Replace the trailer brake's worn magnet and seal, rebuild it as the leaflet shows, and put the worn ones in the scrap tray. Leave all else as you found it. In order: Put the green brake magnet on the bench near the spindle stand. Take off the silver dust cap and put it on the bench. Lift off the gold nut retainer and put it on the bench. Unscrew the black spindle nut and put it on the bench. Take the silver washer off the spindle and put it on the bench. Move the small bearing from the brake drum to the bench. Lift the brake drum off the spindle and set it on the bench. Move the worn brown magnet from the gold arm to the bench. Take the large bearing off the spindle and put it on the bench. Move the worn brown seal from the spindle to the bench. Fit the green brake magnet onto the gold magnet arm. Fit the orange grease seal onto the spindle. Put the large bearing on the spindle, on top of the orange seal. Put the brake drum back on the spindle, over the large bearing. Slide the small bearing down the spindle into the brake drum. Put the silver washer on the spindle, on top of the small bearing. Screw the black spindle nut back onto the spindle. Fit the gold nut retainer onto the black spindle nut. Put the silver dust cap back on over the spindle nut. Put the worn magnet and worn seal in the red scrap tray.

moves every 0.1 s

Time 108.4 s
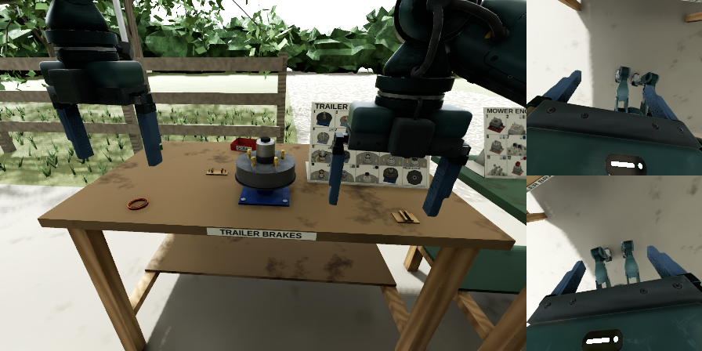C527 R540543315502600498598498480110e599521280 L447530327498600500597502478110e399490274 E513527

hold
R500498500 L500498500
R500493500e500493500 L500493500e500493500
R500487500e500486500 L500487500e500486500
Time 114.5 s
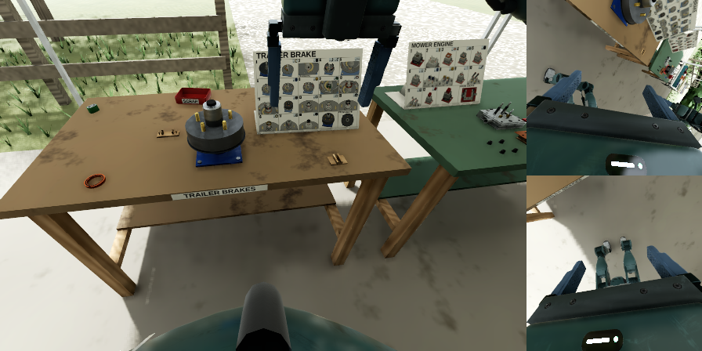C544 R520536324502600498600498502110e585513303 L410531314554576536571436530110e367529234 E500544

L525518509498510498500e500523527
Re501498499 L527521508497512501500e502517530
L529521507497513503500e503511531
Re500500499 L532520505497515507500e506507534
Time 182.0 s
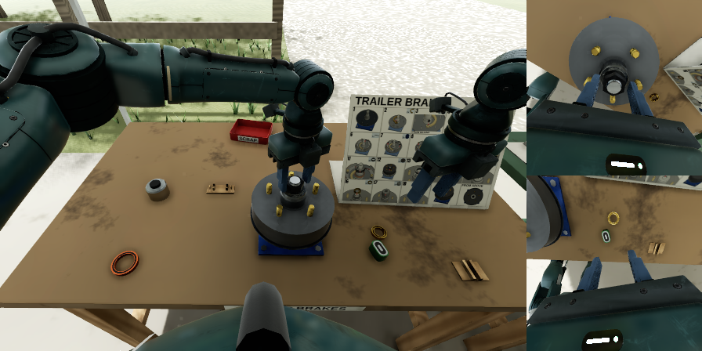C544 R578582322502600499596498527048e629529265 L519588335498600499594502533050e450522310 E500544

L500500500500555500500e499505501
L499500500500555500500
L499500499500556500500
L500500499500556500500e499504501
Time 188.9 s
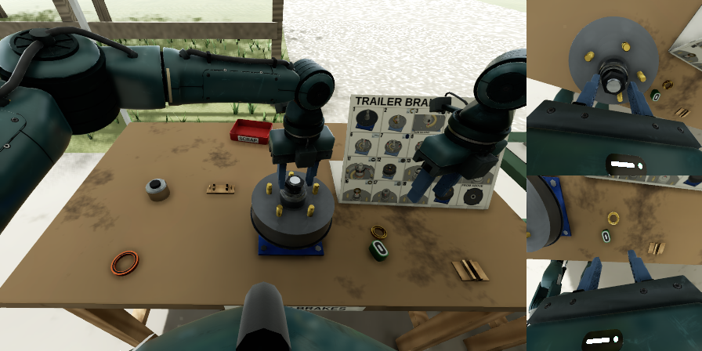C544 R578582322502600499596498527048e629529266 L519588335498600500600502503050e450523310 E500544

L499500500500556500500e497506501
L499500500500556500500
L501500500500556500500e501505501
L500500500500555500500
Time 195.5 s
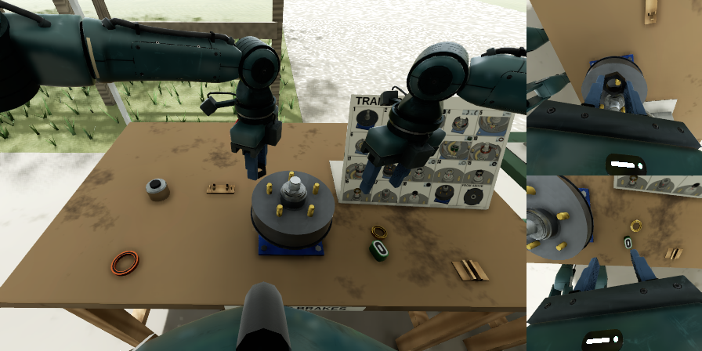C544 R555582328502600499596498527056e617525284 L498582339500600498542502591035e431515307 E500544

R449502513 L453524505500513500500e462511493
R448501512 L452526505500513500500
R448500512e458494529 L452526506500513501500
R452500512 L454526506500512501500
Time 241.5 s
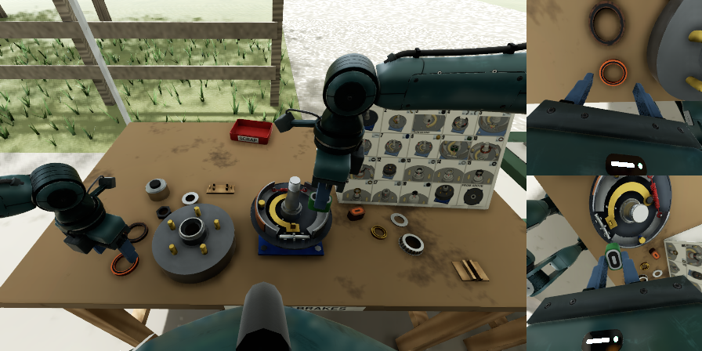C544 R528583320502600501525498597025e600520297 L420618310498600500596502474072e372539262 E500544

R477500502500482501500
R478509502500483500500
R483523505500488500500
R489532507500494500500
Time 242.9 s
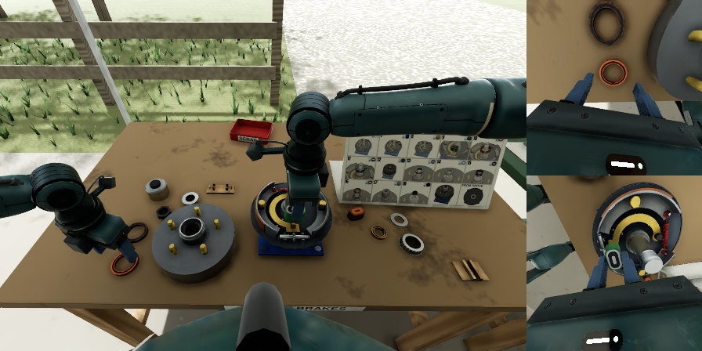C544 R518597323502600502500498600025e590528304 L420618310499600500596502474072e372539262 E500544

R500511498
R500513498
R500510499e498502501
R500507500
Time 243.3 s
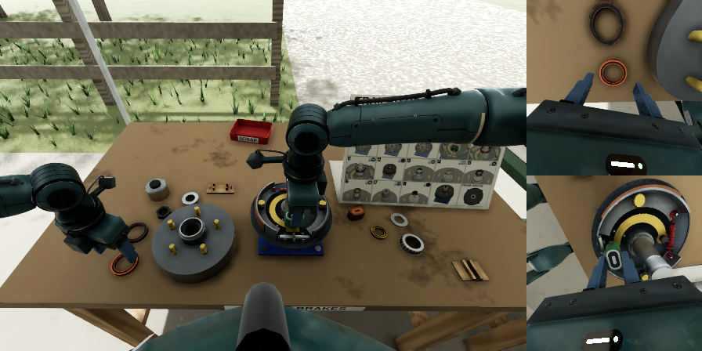C544 R518602323502600502500498600025e590530304 L420618310499600500596502474072e372539262 E500544

R500504500
R500502500
R500501501
R500500502
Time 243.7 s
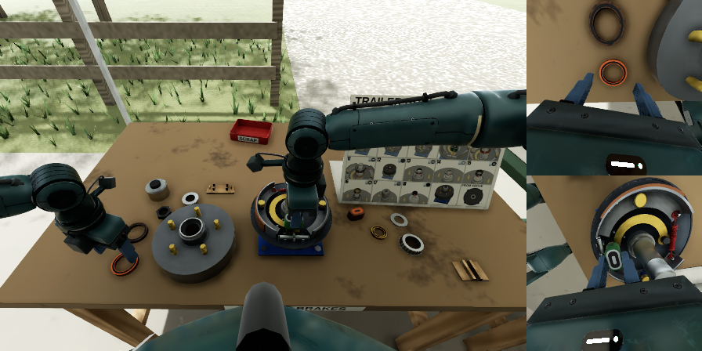C544 R518604323502600502500498600025e589530304 L420618310499600500596502474072e372539262 E500544

R500500502
R500500501
R500501500
R500502499
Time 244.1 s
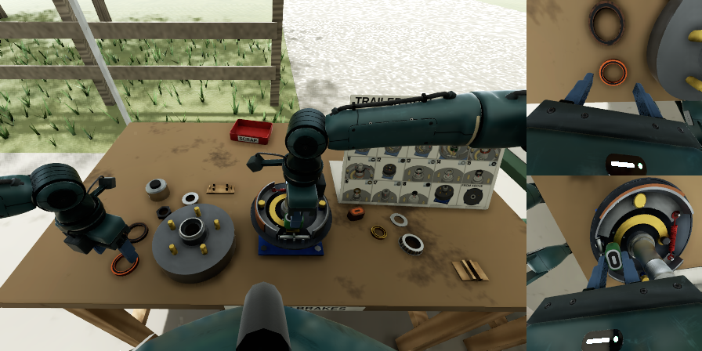C544 R518604323502600502499498600025e589530305 L420618310499600500596502474072e372539262 E500544

R500503499
hold
hold
R500500500
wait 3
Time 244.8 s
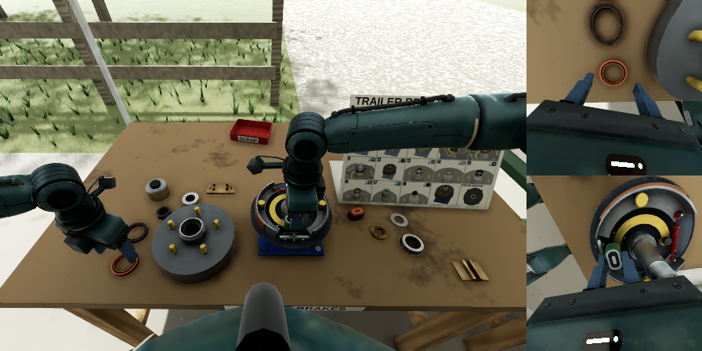C544 R518605323502600502500498600025e589531304 L420618310499600500596502474072e372539262 E500544

R500502500 L499506500
R500505500 L498513500
R500506500 L498519500
R500506500 L499521500
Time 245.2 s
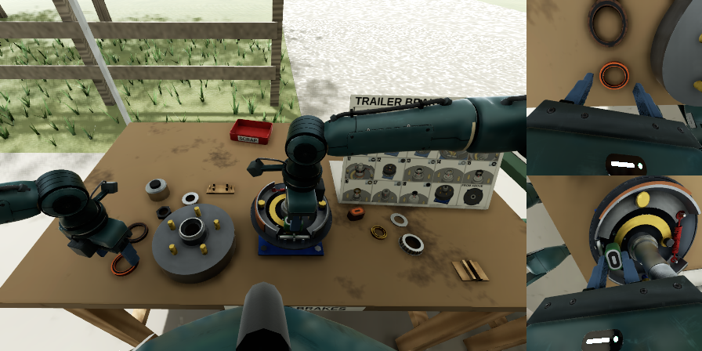C544 R518607323502600502500498600025e589532305 L419623311499600500596501473072e373540263 E500544

L499517500
R500501499 L500511500
L501505500
L501502500
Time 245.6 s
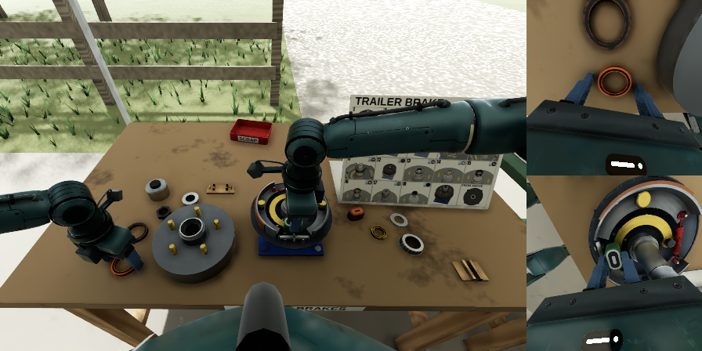C544 R518607323502600502500498600025e589532305 L419628311498600500596502474072e373542264 E500544

hold
hold
hold
R500502500500500500514 L500500500500500500476
R500502499500501500509
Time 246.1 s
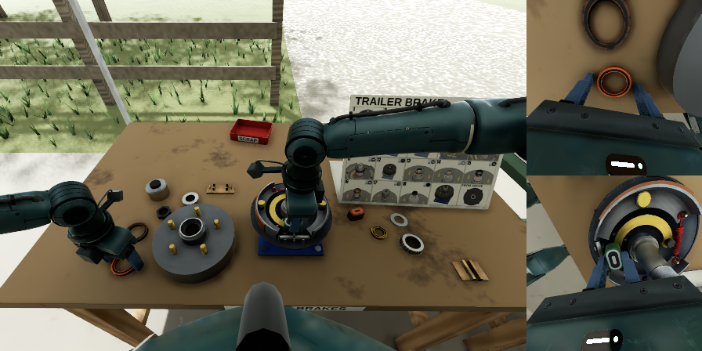C544 R518607323502600502500498600026e589533305 L419628311499600500596502474072e373542264 E500544

hold
R500498500
R501492501
R501483501500499500500 L500498500
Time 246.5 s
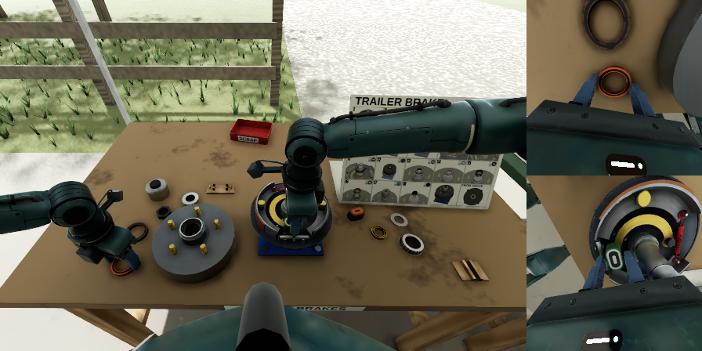C544 R518607323502600502500498600034e589532305 L419628311499600500596502474056e373542264 E500544

R500470501 L500492500
R499458501e503476496 L500484500
R502452501 L502473500
R507453501500503500500 L507464501
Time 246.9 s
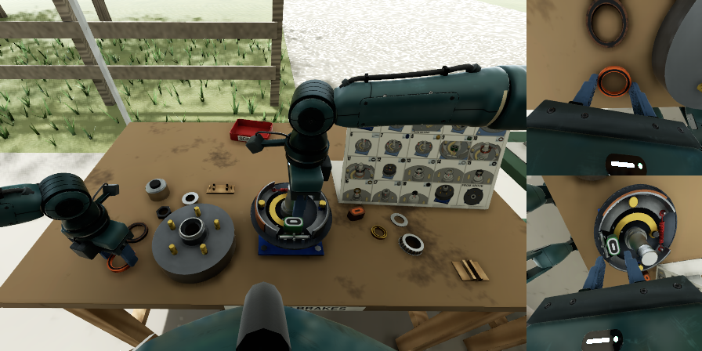C544 R519590323502600502499498600034e591523303 L420621311499600500596501474056e372540262 E500544

R519470500499510500500 L519460505e503488509
R531490500499516500500 L532462508
R536504500500518500500 L541466510
R536511500500518500500 L545470511
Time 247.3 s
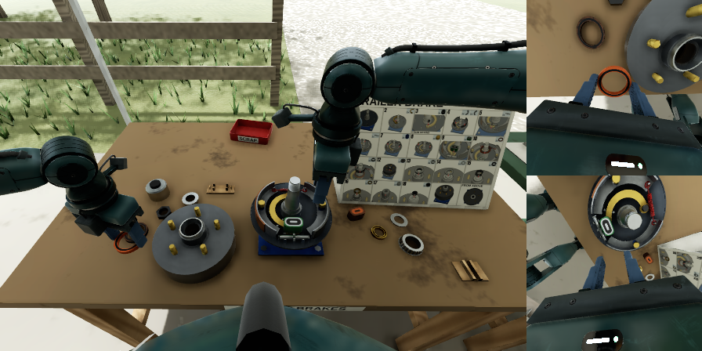C544 R530583323502600502520498598034e601521297 L432605313498600500596502474056e376536270 E500544

R537516500500518500500e526506482 L548476512
R538519501500519499500 L550481513
R537520500500519500500 L550484514e534489540
R536521498500518500500 L550485514
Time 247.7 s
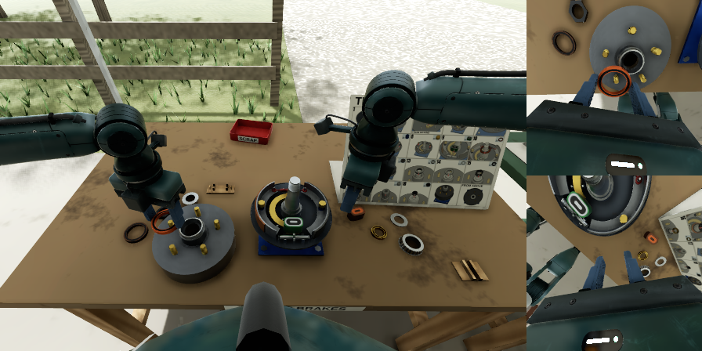C544 R546591324502600501546498589034e612524288 L453596319498600500596502474056e388532287 E500544

R537522498500518500500 L549484513
R539523499500519500500 L549482512
R539522500500519500500 L549481511
R538521501500518500500 L549481511500501500500e542489523
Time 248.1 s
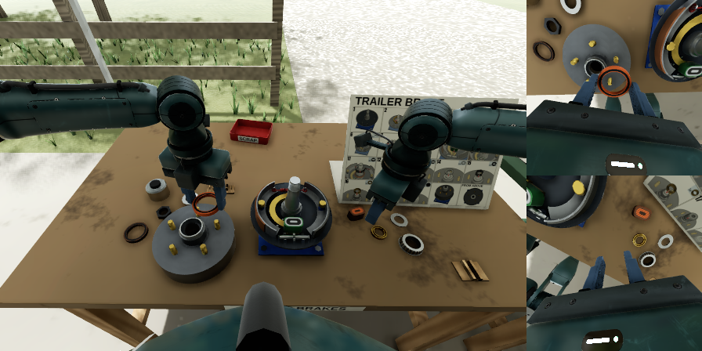C544 R562600323502600501569498572034e622530278 L474588324498600500596502474056e406528300 E500544

R537521502500518499500 L549481513e545487520
R536522502500518499500 L551480514
R537521501500518500500e511504481 L552484514
R537520500500518500500 L552490513
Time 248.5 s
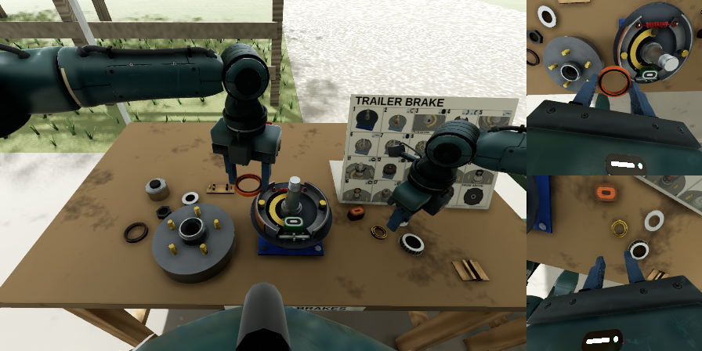C544 R578610324502600500586498551034e627533270 L496580330498600500596502473056e427524308 E500544

R535518501500517500500 L550494512
R531519500500515500500 L545497511
R522514500500511500500 L532500508
R513509499500507500500 L518501505
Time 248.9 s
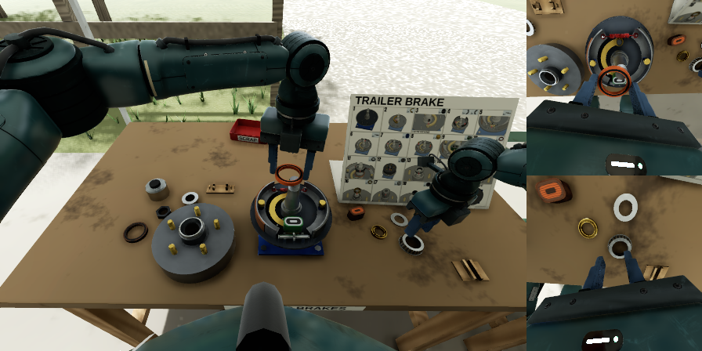C544 R591617325502600499595499531034e630536264 L515578334498600499596502473056e446524310 E500544

R507504500 L508501504e508497499
R504502500500502499500 L504500502e503497499
R502501500
R500500500500500500500
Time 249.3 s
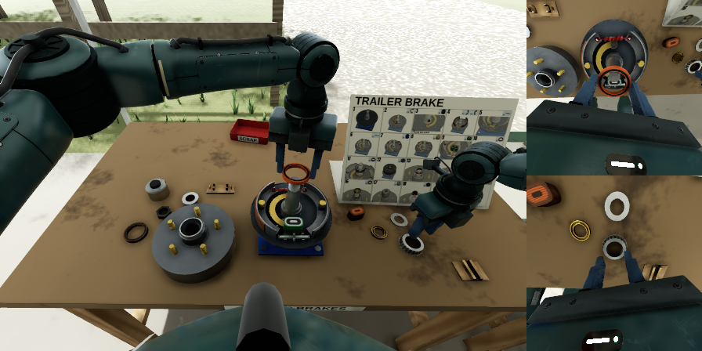C544 R594618325502600499596498527034e630536264 L518579335498600500596502473056e449524310 E500544

hold
L500500500
R500500500
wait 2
R500500500500500500533 L500506500
L500513500
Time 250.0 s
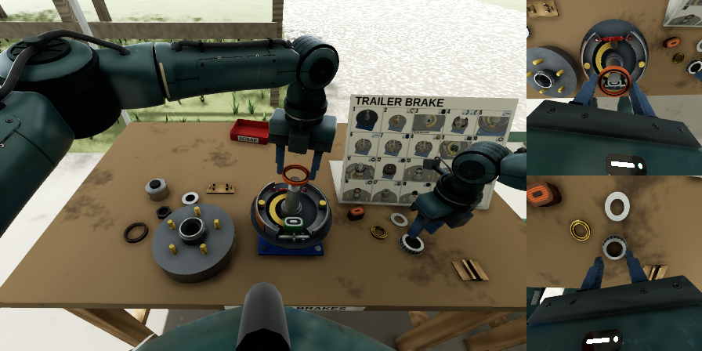C544 R594618325502600499596498527044e630536264 L518581335498600500596502473056e449524310 E500544

L500521499
R500501500 L500527499
R501508499 L500532499
R502516499 L500532500
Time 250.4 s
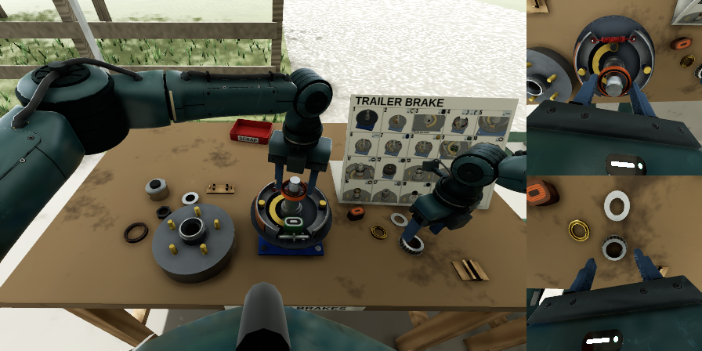C544 R594621324502600499596498527067e630537264 L518593335498600500596502473056e449531311 E500544

R503523500 L500530501e500513500
R503526501 L500526501e501510500
R501522501 L500519500
R500514501 L500513500
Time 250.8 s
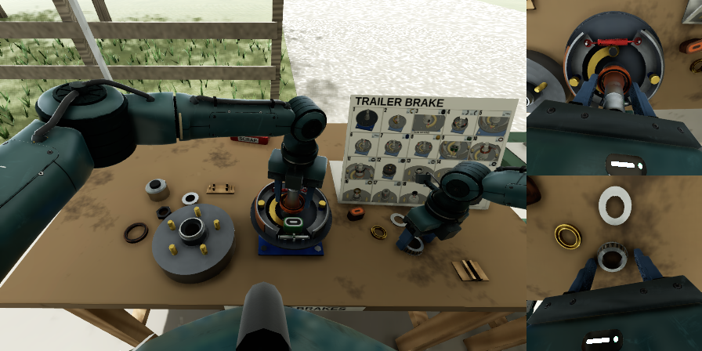C544 R595631325502600499596498527067e629539267 L518603335498600500596502473056e450536311 E500544

R500507500 L499509501
L500507500
L500504500
hold
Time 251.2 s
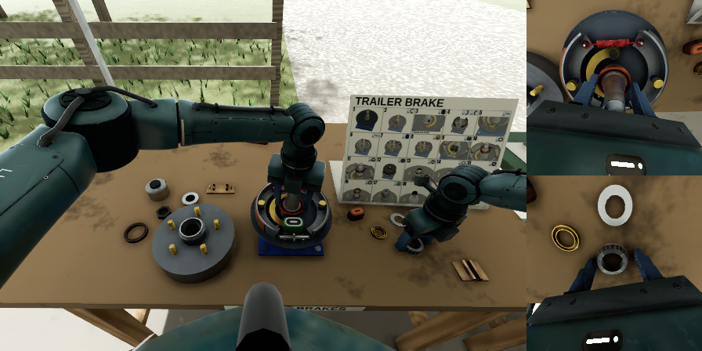C544 R595632325502600499596498527067e629540267 L518605335498600500596502473056e450538311 E500544

hold
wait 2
R500500500500500500474 L500500500500501500514
L500500500500502500512
hold
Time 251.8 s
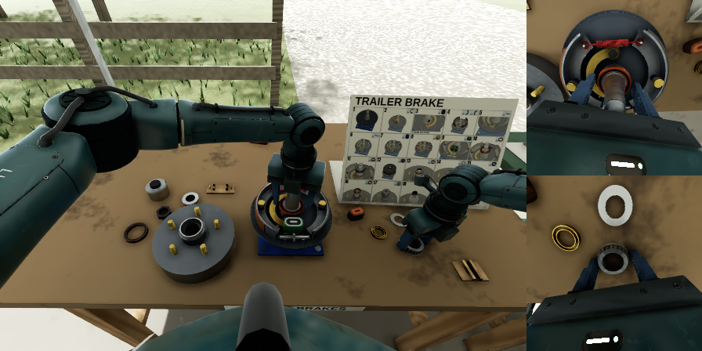C544 R595632325502600499596498527054e629540267 L518605335498600500596502471068e450538311 E500544

R500500500 L500499500
L500492500500499500500
R500499500 L500482500500498500500
R500492499 L499469501
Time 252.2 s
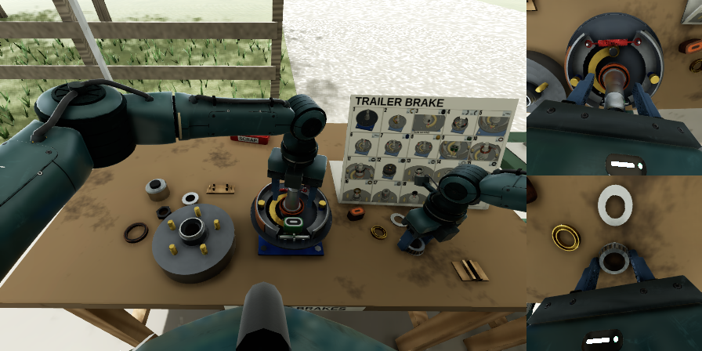C544 R595631324502600499596498527053e629540267 L518600335498600500596502473068e450536311 E500544

R499484499 L499459501
R496472500 L498452501e496473498
R489463501 L493453502e493472497
R475463504 L475468507
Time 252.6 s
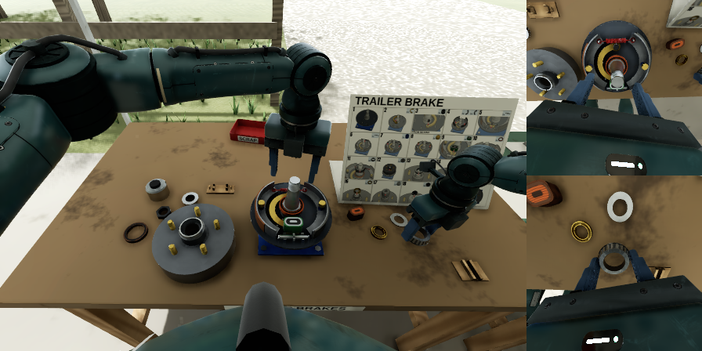C544 R591618325502600499596498527053e630537265 L515580336498600500596502473068e447525311 E500544

R462467505 L457486512
R454469507e487486524 L448497516
R453470507 L448500517
R455470508 L449499516e462500493
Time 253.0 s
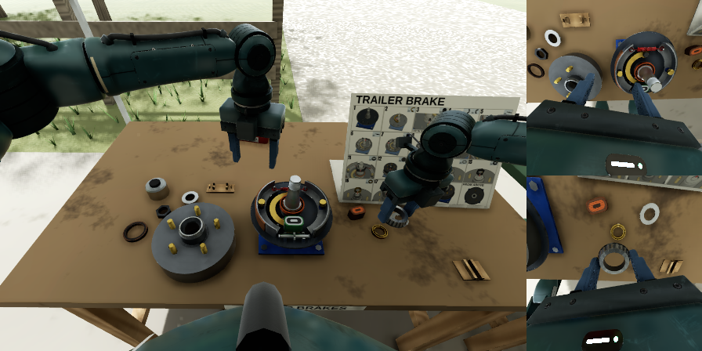C544 R572604328503600499596498527053e625531274 L493578343499600500596501473068e431524309 E500544

R456471510 L449499514e463498491
R456472509 L448500513e464499489
R455473507 L447501513500499500500e465501487
R455472508 L447501515
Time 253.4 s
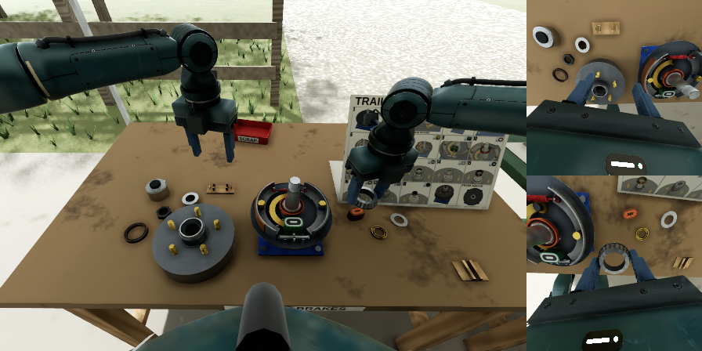C544 R555594331503600499596498527053e615526286 L473579348499600500596501473068e415525305 E500544

R454473508 L448501516
R451477509 L453501515
R449482509 L459500513
R449489508 L470500510
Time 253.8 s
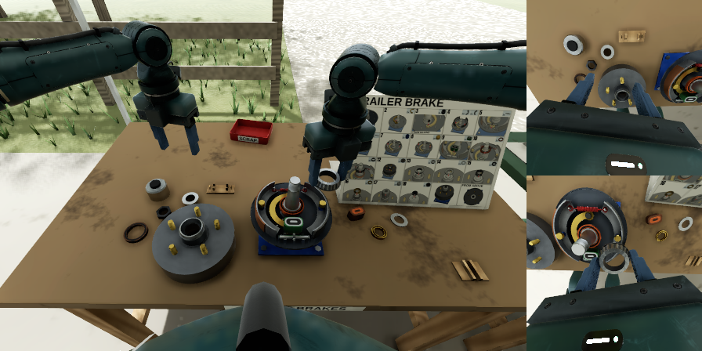C544 R531584335503600499596498527053e600521297 L451579355499600500596501473068e405527300 E500544

R454495507 L481500506
R467498505 L491499503
R481498504
R491499502
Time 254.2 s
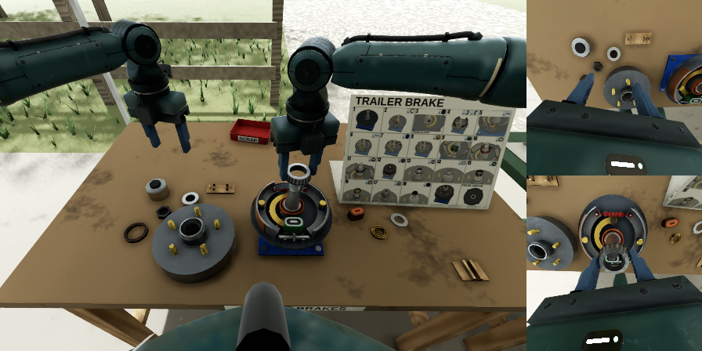C544 R519583338502600499596498527053e587521304 L448579356499600500596501473068e403527299 E500544

R496500501
hold
R500500500500501500500
hold
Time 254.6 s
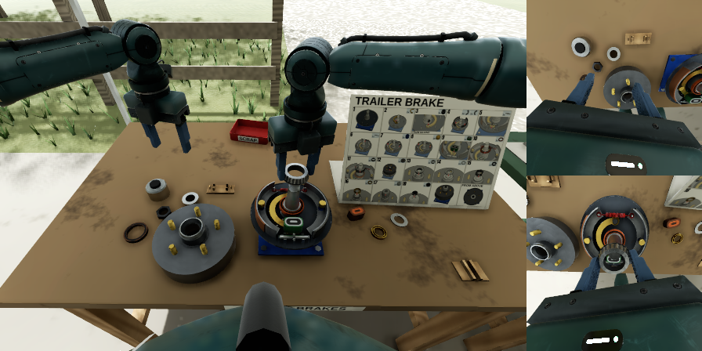C544 R518583338502600499596498526053e586521304 L448579356499600500596501473068e403527299 E500544

hold
hold
R500505500e499498500
R500511499
R500519499
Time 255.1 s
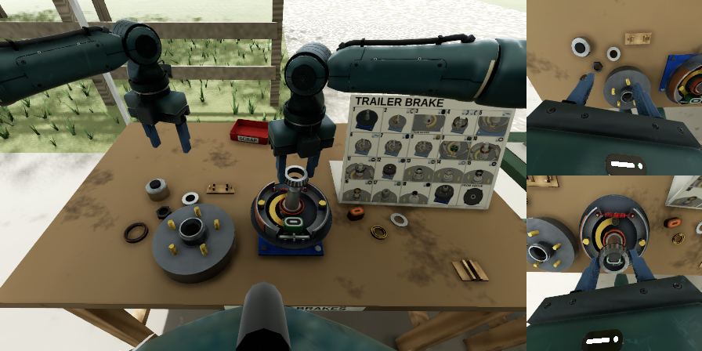C544 R518585337502600499596498526053e586521304 L448579356499600500596501473068e403527299 E500544

R501525499
R501530500
R500531500
R499525500
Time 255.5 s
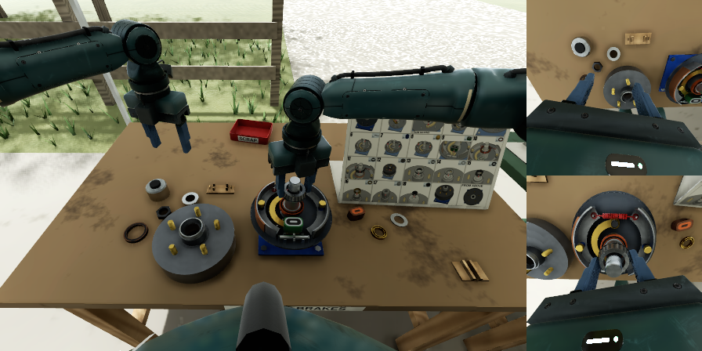C544 R518596337502600499596498526053e586528306 L448579356499600500596501473068e403527299 E500544

R499518499
R500514499
R501512500
R500510499e498503501
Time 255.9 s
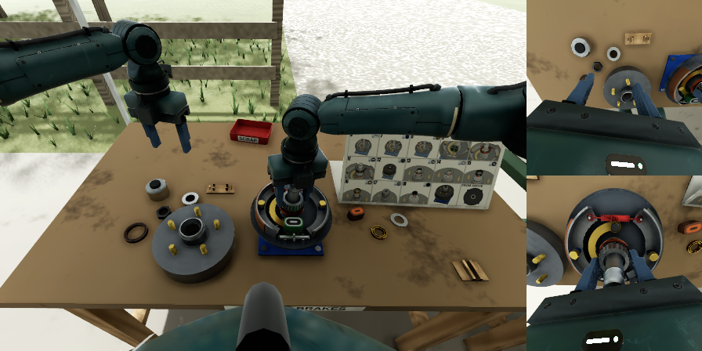C544 R518605337502600499596498526053e585531306 L448579356499600500596501473068e403527299 E500544

R500507500e497499501
Re500501500
hold
L500500500
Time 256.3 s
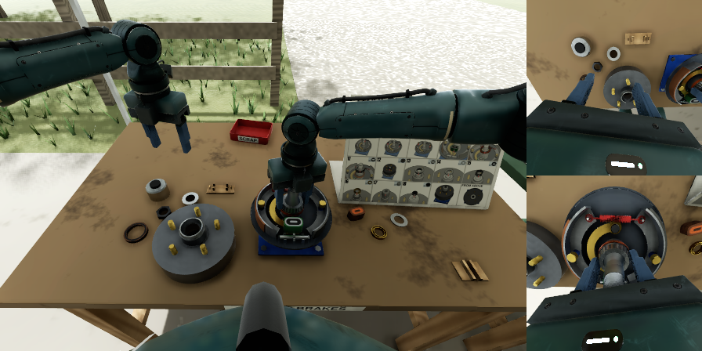C544 R518606337502600499596498526053e585532306 L448579356499600500596501473068e403527299 E500544

hold
hold
R500500500500500500519 L500502498501503500460
L500503496502506500500
L499506494502510499500e492498494
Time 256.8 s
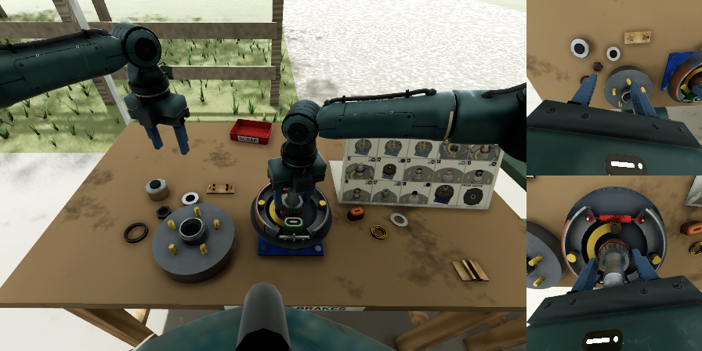C544 R518606337502600499596498526065e585532306 L448579355499600502595502469055e402527298 E500544

R500499500 L499508493503513499500e490500493
R500492500 L499509492504515498500
R499483500 L499509491504517498500
R499472499 L499509491504518497500
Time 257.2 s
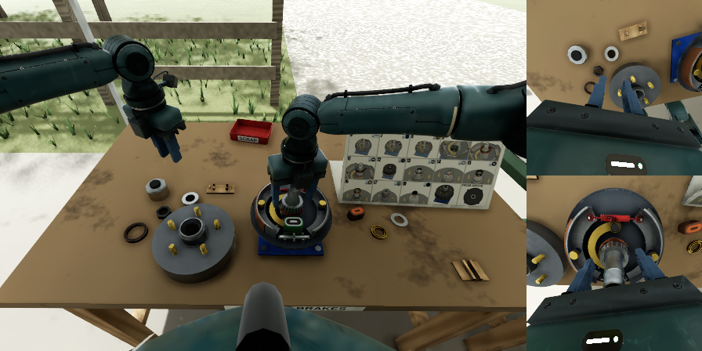C544 R518603337502600499596498526072e585530306 L447583352502600507586502449028e397528294 E500544

R498462498e501479497 L501509491504517497500
R496455498500498500500e500474496 L501509490504517497500
R493455497500495500500 L501509490503517497500
R485471495501490500500 L501509490503517497500
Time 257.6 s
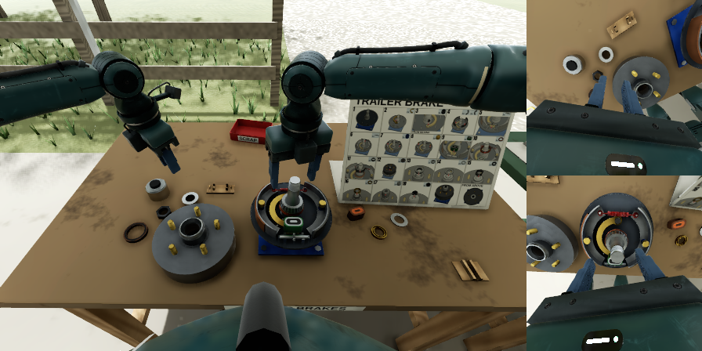C544 R516585337502600499595498530072e585521305 L447587349509599511570502429028e391531290 E500544

R476489493501485500500 L501510490503517496500
R471500491501482500500 L500509490503518496500
R470504489501482501500 L499509489502518496500
R471507488501482501500 L500509489502517496500
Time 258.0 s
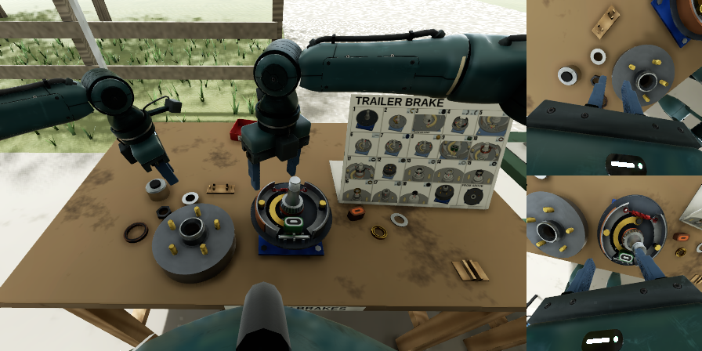C544 R505583333502600502585498552072e577520307 L447591345518598512549502413028e387535286 E500544

R471509489501482501500e479503505 L501510489502517496500
R471513490501482501500 L500510489502517495500
R472518491502482501500 L499510489501517495500
R471523492501482502500 L500509489501517496500
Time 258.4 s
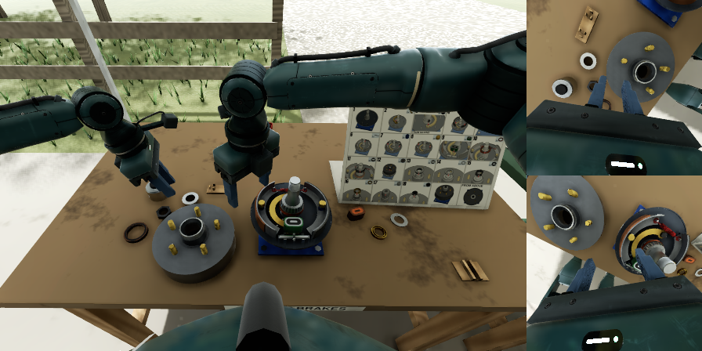C544 R492588328500600504568498573072e568523309 L446596341527596509525502403028e383538282 E500544

R470526492501483502500 L500509488500518496500e496502495
R470526491501483502500e473516503 L500509488500518495500
R471525491501482501500e476512501 L499508488500517495500
R473523492501483502500 L500508487500517495500
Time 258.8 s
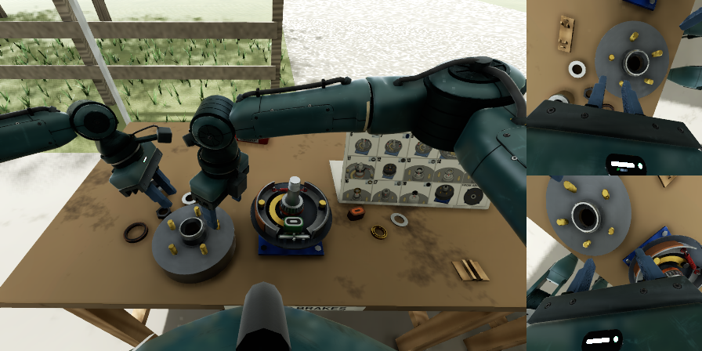C544 R479599324496600504546498589072e557530311 L446600336535594501499502400028e382539279 E500544

R475522492501486502500 L500508488500517495500
R483515494501490501500 L500507489499516496500
R491508496500494500500 L500507490499514497500
R496504498500497501500 L501505493499510497500
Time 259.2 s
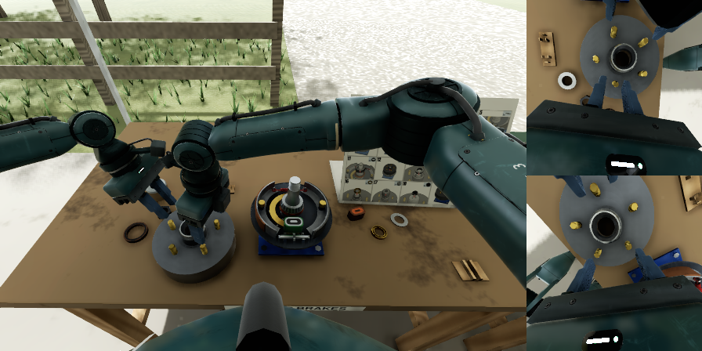C544 R472606321495600504531498595072e550535310 L447603332540591491475502403028e381542278 E500544

R498503499500498501500 L500504495499506498500
R499501499 L499502498500503499500
L499501499500502500500
L500500500
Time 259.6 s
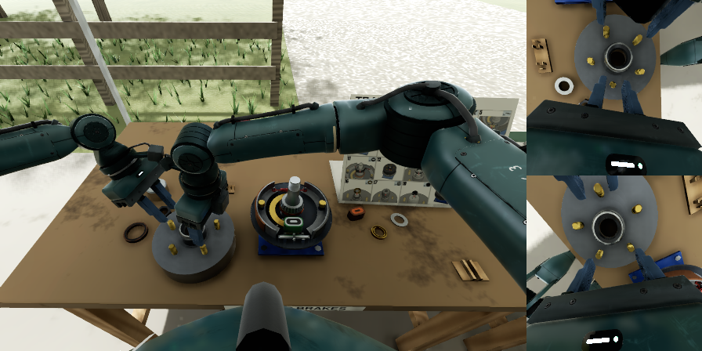C544 R471607321494600504530498595072e550535310 L447604331541591488469502405028e381543278 E500544

hold
hold
hold
hold
R499507501500500500522 L499507499500499500500
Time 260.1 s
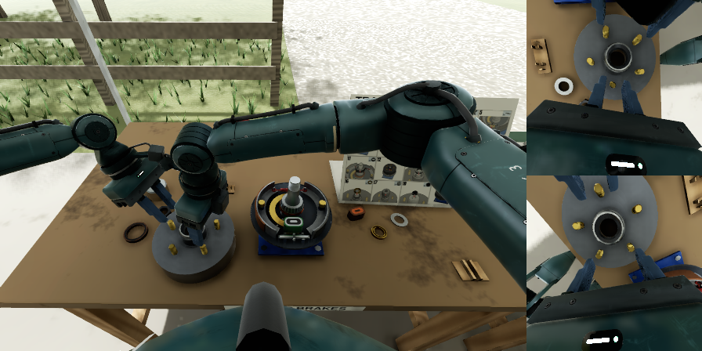C544 R471607321494600504530498595072e550535310 L447604331541591488469502405028e381543278 E500544

R499515501500499500500 L499515499500498500500
R499523501 L498523499500498500500
R500526501 L499525500
R500521501 L500520500
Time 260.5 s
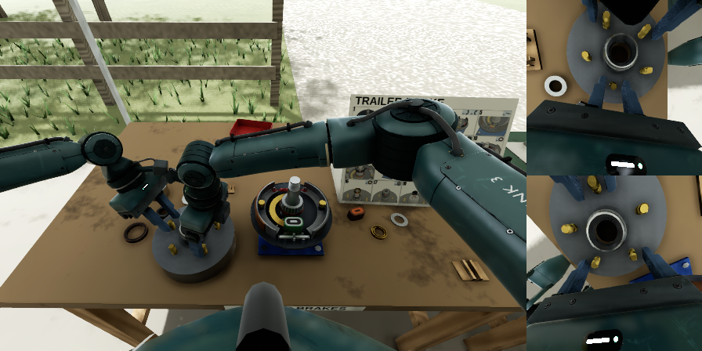C544 R471617321494600504529498596094e548541310 L446614330541591489471501404028e382546278 E500544

R500513500 L500512501
R500506499 L500506500
hold
hold
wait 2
